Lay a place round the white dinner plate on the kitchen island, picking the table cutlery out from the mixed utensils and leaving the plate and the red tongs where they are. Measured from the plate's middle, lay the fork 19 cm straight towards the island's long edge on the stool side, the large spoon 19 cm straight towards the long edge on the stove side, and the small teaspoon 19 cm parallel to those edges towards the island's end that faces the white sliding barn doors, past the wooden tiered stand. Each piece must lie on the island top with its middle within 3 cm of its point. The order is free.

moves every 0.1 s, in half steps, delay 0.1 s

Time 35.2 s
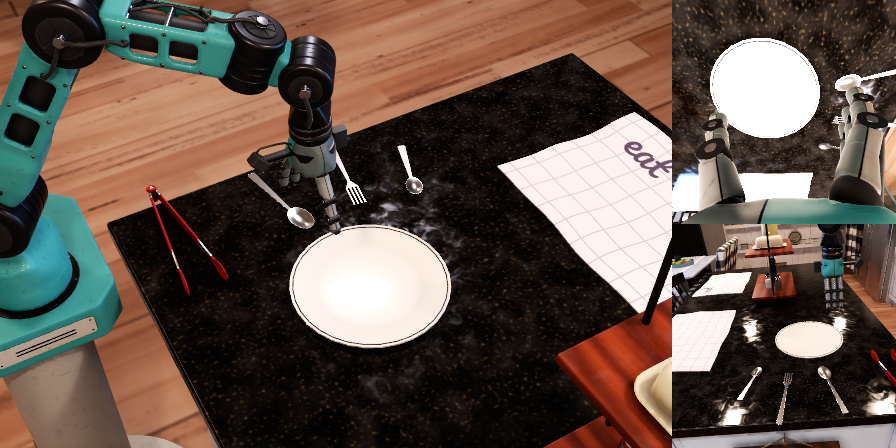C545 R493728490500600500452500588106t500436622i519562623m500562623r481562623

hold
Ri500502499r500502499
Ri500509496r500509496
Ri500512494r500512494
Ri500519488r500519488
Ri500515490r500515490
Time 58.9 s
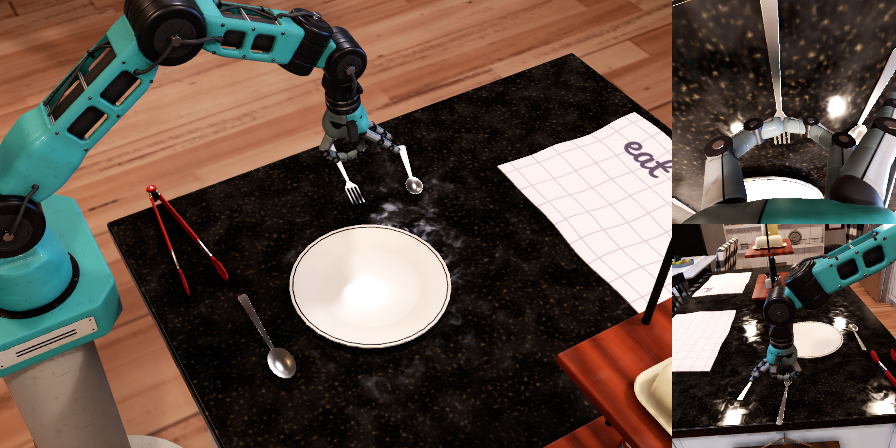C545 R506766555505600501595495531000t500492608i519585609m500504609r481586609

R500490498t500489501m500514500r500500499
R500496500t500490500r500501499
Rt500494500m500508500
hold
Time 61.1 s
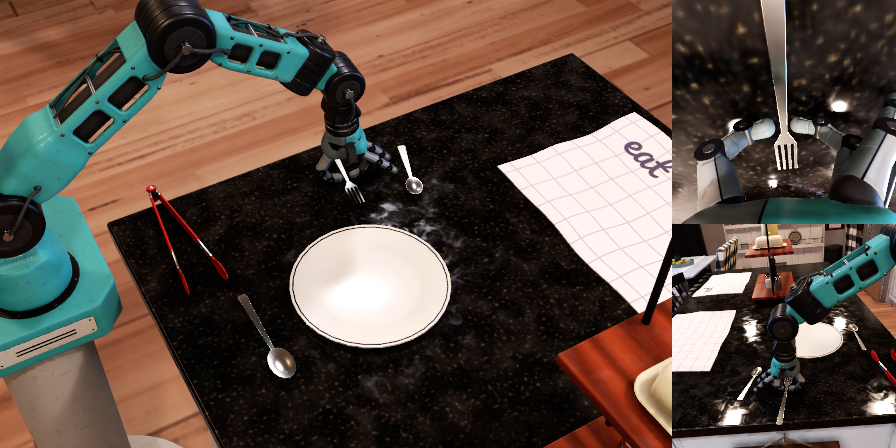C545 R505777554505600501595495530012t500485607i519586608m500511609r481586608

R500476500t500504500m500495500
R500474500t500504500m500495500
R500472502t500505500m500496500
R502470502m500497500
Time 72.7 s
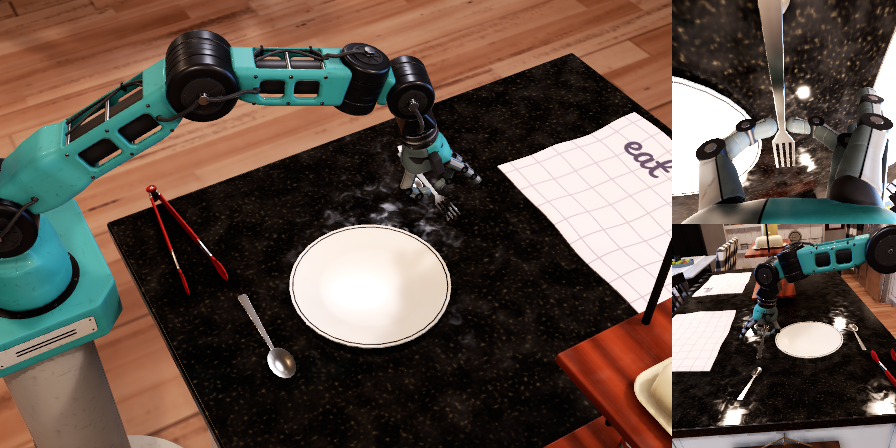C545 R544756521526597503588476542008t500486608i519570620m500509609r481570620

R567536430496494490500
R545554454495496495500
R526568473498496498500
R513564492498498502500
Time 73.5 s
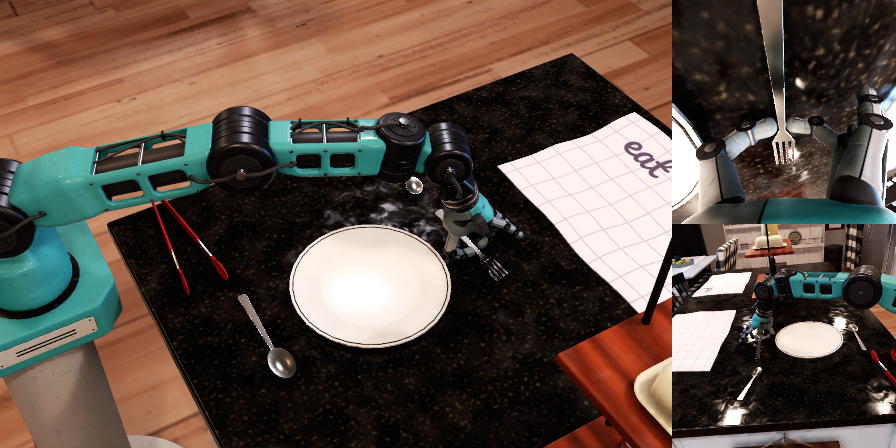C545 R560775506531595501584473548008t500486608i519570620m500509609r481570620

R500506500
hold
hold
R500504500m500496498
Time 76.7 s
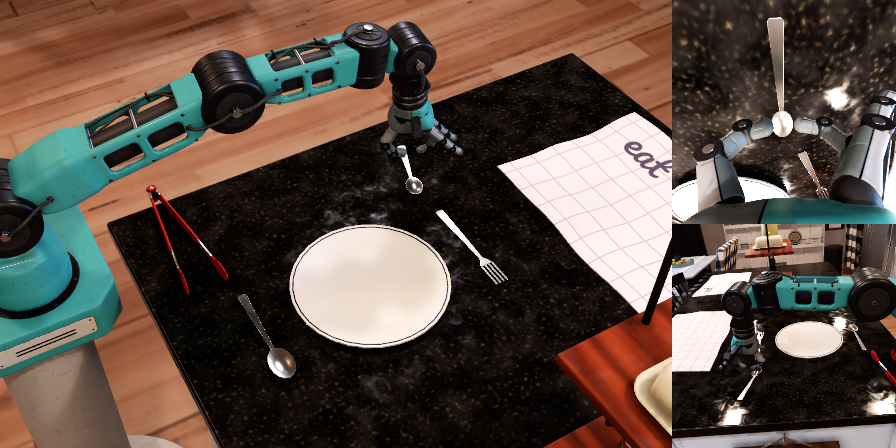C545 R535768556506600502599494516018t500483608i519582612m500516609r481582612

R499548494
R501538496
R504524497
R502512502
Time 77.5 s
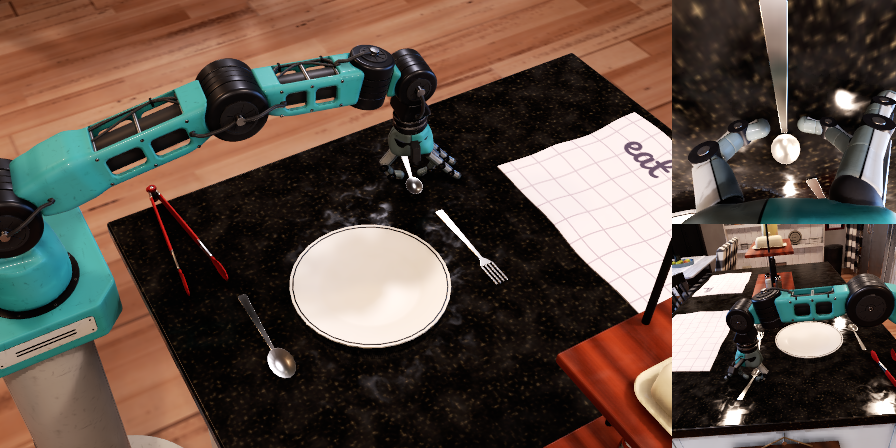C545 R535777555505600501599495514022t500480607i519582612m500518609r481582612

Rm500495500
Rm500495500
Rm500495500
R502504502t500502501m500495500
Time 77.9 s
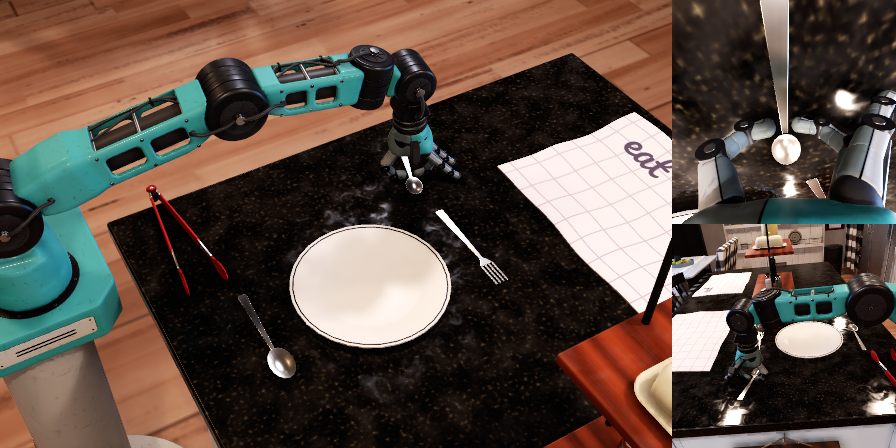C545 R535777555505600501599495514012t500485607i519582612m500512609r481582612

R502502502t500502501m500495500
R500500502t500498501m500495500
R500500500t500500499m500498499
Rt500502498i500501499m500496496r500501499
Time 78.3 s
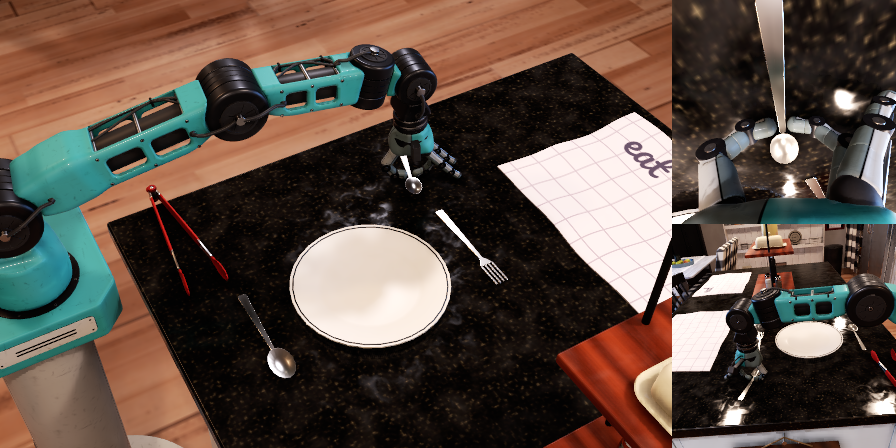C545 R535777555505600501599495514009t500485607i519582612m500509610r481582612

Ri500499501m500496497r500498501
Rt500504499i500497502m500495498r500497502
Ri500497502r500498502
R500500500r500498501
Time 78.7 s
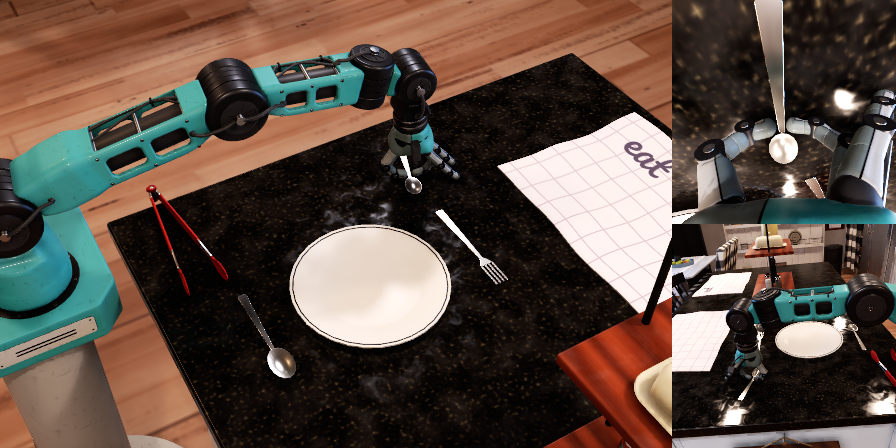C545 R535777555505600501599494514008t500486607i519579615m500508609r481578615

R500498502i500495503
R500492502
R500482500i500495503r500495503
R500472500i500495503r500494504
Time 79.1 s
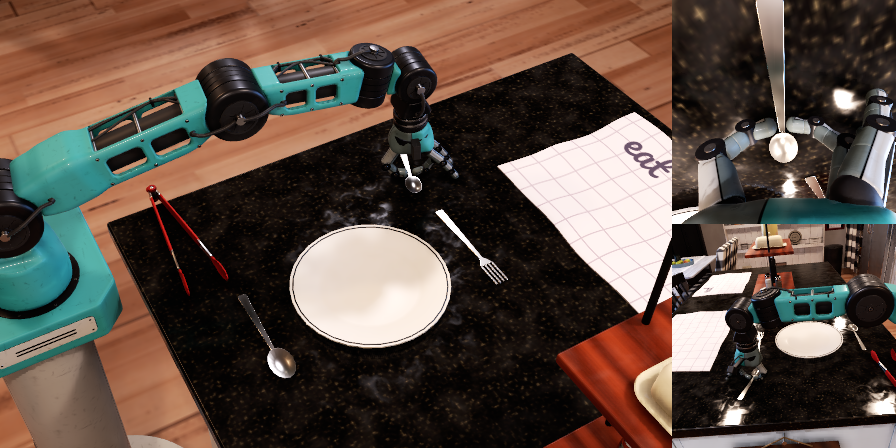C545 R535776555505600501599495514008t500486607i519575617m500508609r481577616

R500468500i500495503
R500466500
R502462498
R502468498
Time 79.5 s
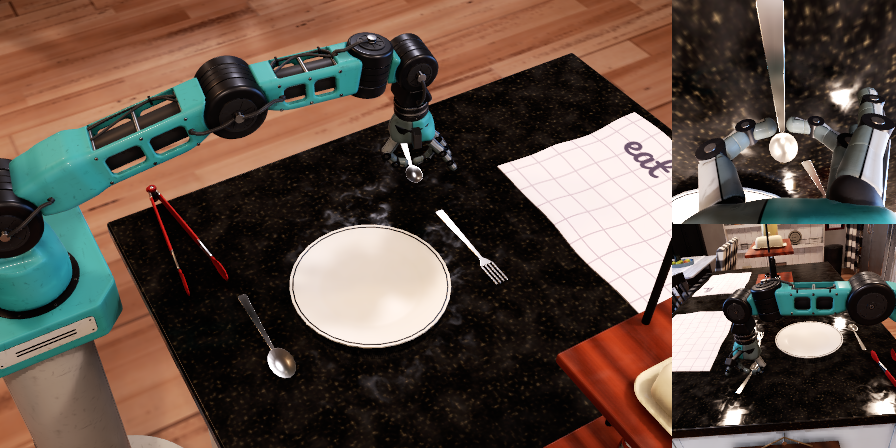C545 R535768555505600501599495515008t500486607i519570620m500508609r481571619

R502482498
hold
R500500500
hold
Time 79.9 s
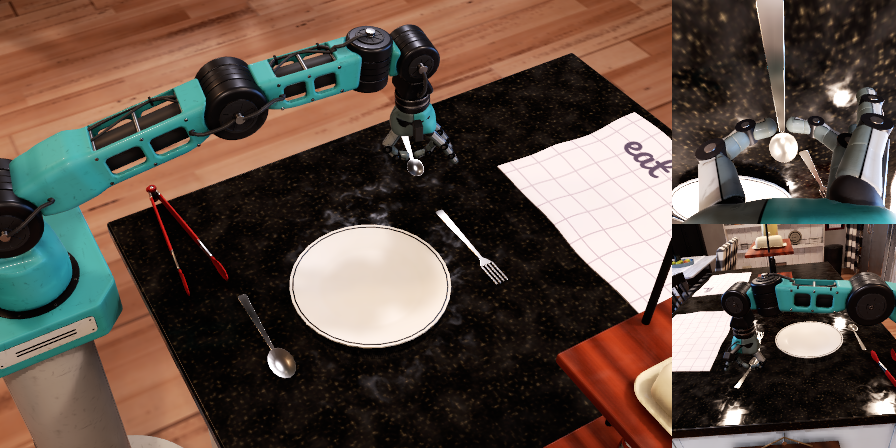C545 R535765555505600501599495514008t500486607i519570620m500508609r481571619

hold
R498482490502502498500
R498462476501504496500
R498452452503510493500
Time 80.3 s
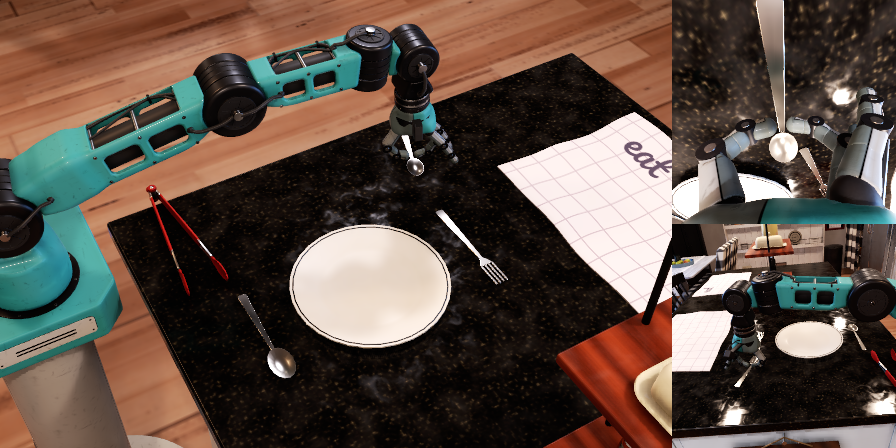C545 R535761552507600502599493513008t500486607i519570620m500508609r481571619

R497460432503518495500
R497472411501526496500
R500492405502530498500
R501500398502534498500
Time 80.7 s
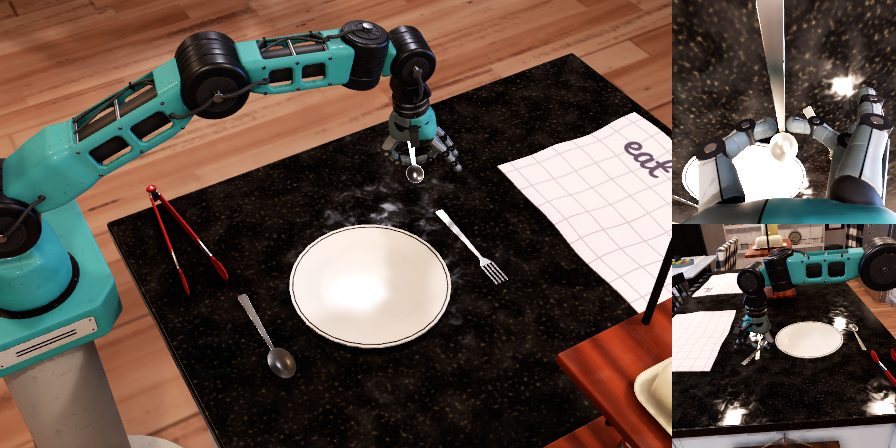C545 R535756536510599502599490496008t500486607i519570620m500508609r481571619

R502502392502536498500
R502500394502534498500
R502498392502534498500
R496496393502534498500
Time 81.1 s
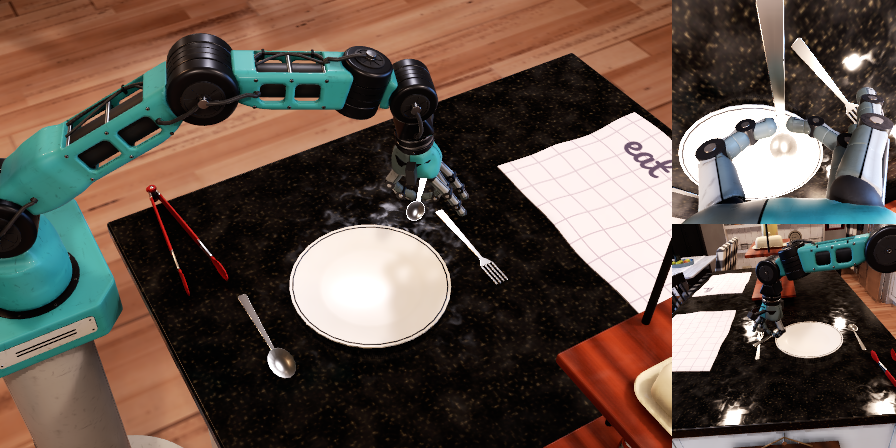C545 R536756516512599501596489474008t500486607i519570620m500508609r481571619

R492498392502534498500
R491500388502534498500
R495504387502536498500
R498502389502536498500
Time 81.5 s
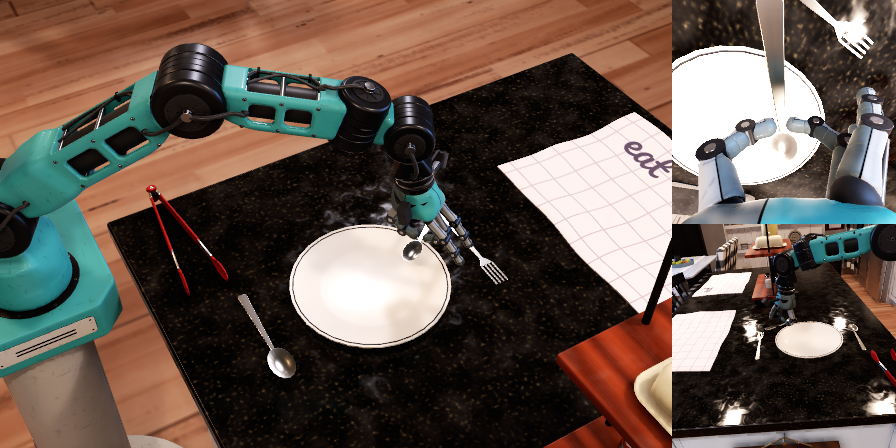C545 R535756489514599499584488447008t500486607i519570620m500508609r481571619

R498498391502534498500
R498496393502534498500
R499498395502534498500
R499502397501534496500
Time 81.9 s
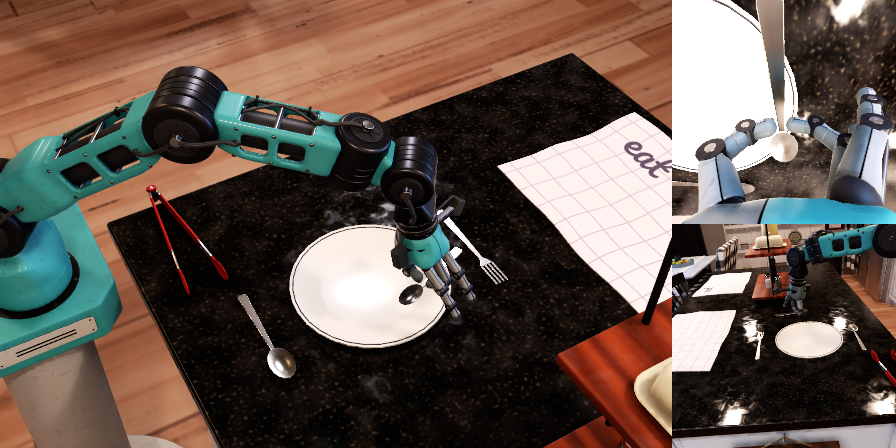C545 R535756466515599497568488428008t500486607i519570620m500508609r481571619

R497508397501534496500
R497524409502530498500
R498544425500524498500
R496558452500516498500
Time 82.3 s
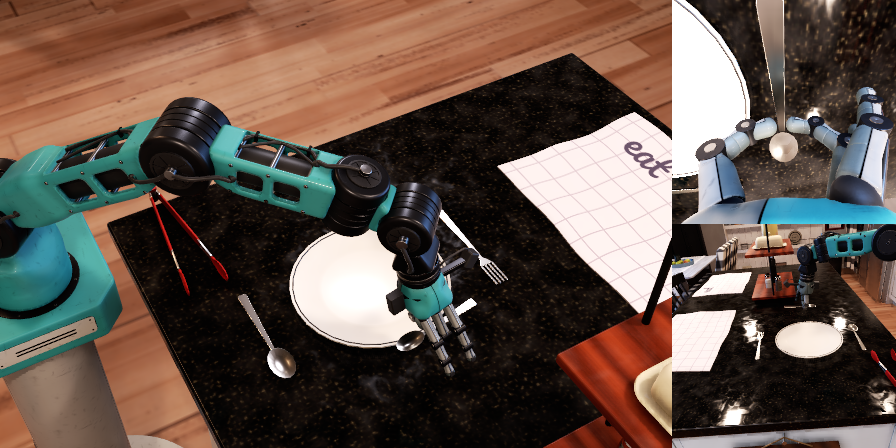C545 R535759449516599495552487415008t500486607i519570620m500508609r481571619

R496562478500508498500
R499558494
R502546500
R502532500500500500500
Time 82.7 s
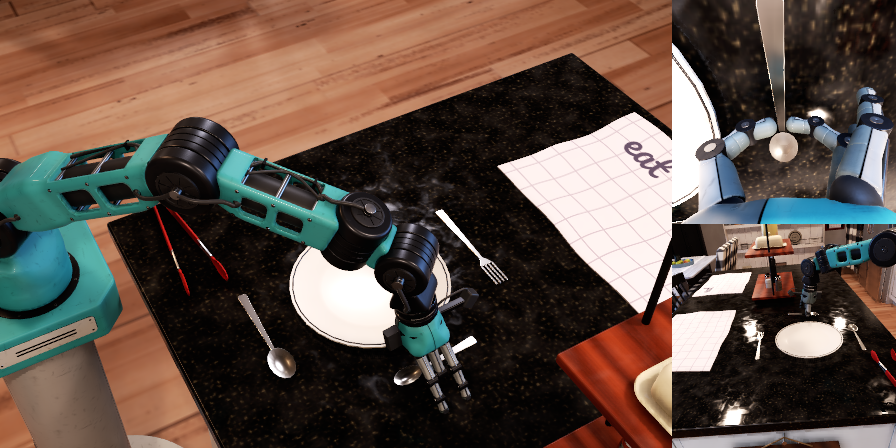C545 R534773444517598494547487413008t500486607i519570620m500508609r481571619

R502524500
R502512500
hold
hold
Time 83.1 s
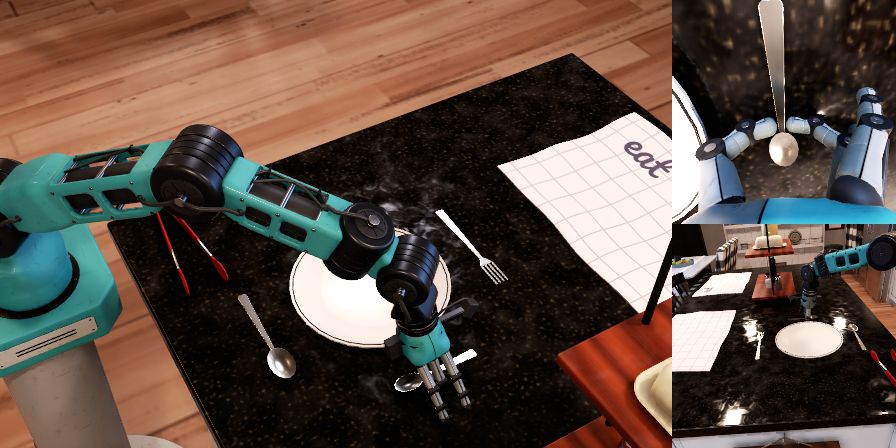C545 R535776444516598494547487413008t500486607i519570620m500508609r481571619

R498500500m500496498
Rt500501499m500499499
R498498500t500499500m500501500
R500496500
R500494498t500498500m500501500
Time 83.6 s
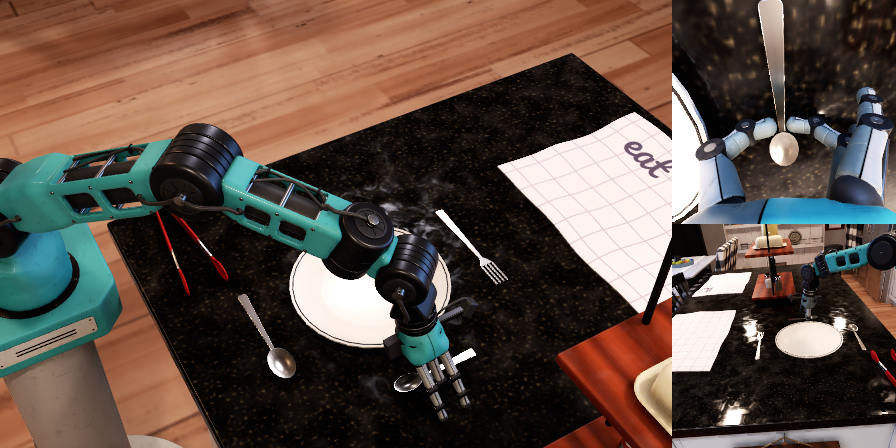C545 R534776444516598494547487413008t500486607i519570620m500509609r481571619

R498492498t500496500i500507496m500506500r500507496
R498484498t500493501i500511493m500509500r500510493
R498472498t500491501i500511493m500511500
R494448503500500502500t500489500i500509493m500512500
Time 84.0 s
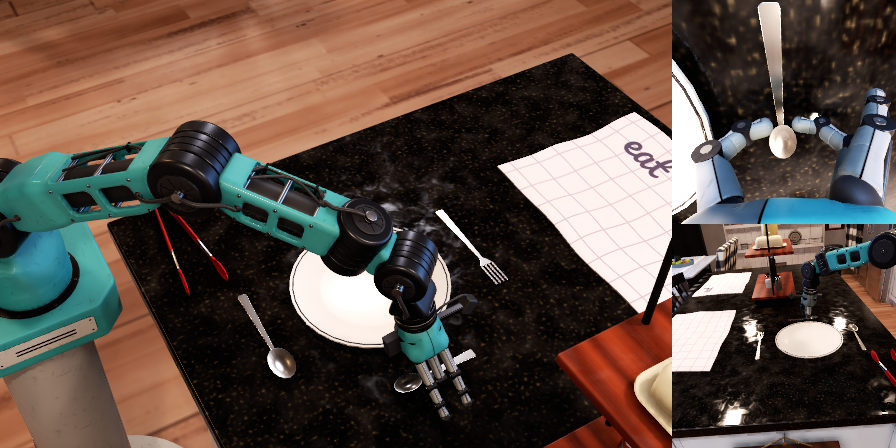C545 R534773444516598494547487413019t500481608i519577616m500515610r481578615

R489428508503500506500t500492500i500507495r500504497
R480416512504500510500t500496500
R469418509504500513500i500503497r500505496
R464428512504500513500i500502498
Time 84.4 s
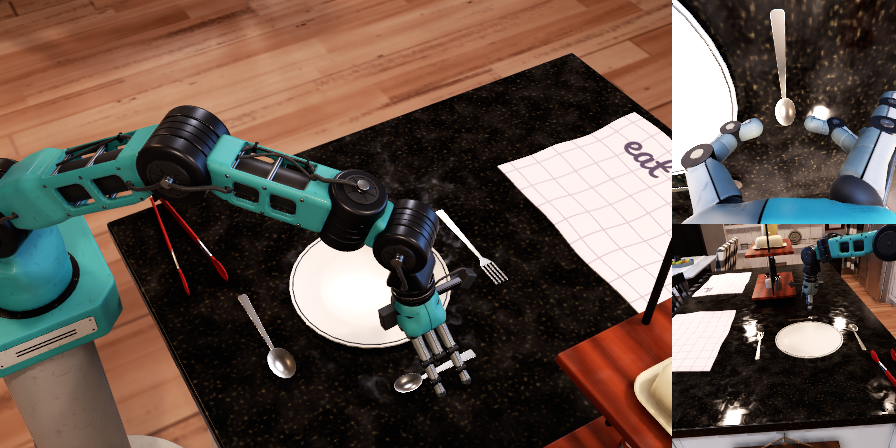C545 R531758445512599496547490412037t500473607i519584610m500525610r481581613

R463444508505500515500r500503497
R467458508505500515500i500501499r500503497
R473466507504500512500r500506495
R485480505503500506500r500505496
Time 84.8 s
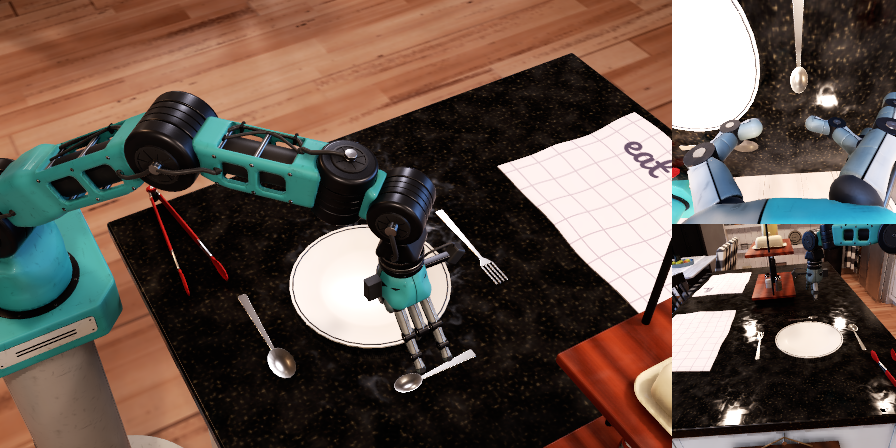C545 R523746447502600499548498412037t500473608i519586609m500525610r481581613

R494494501
hold
Rr500501499
hold
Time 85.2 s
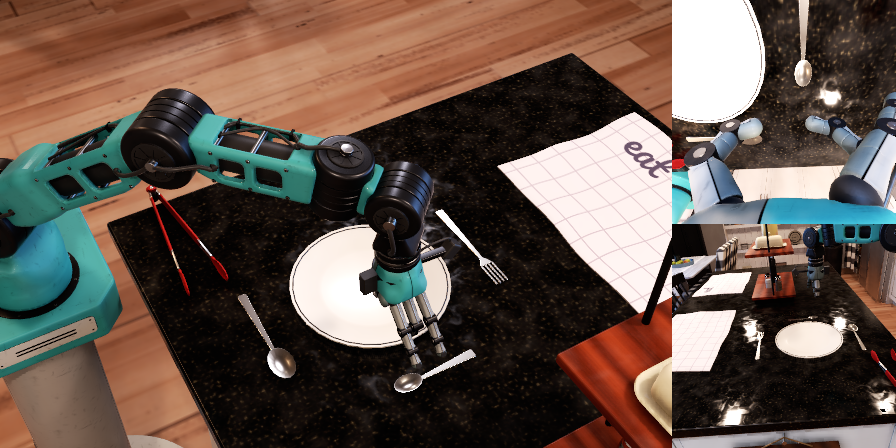C545 R522745447500600500548500412037t500473608i519586608m500525610r481586609

hold
hold
hold
hold
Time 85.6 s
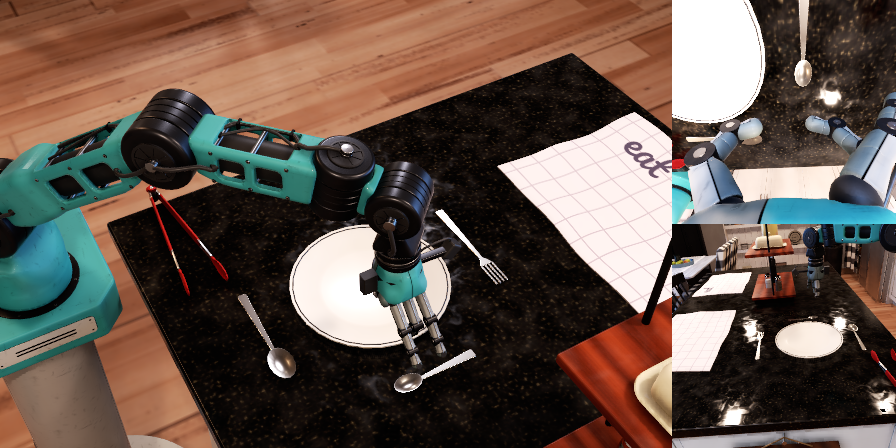C545 R522745447500600500548500412037t500473608i519586608m500525610r481586609

hold
hold
hold
hold
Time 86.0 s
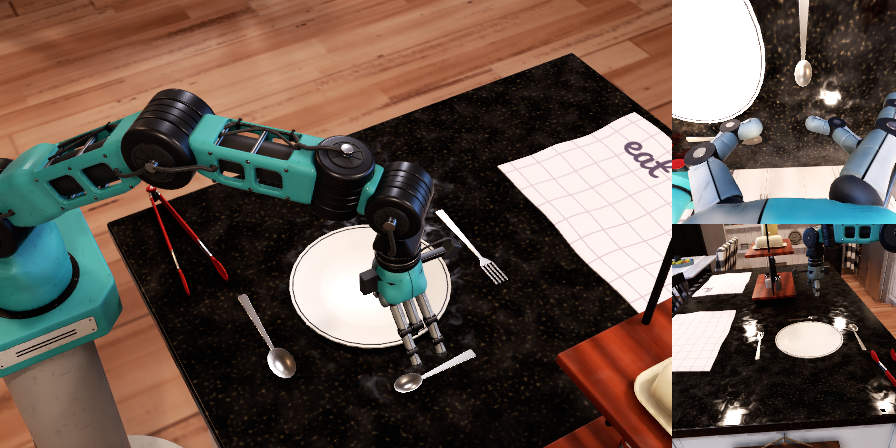C545 R522745447500600500548500412037t500473608i519586608m500525610r481586609

done
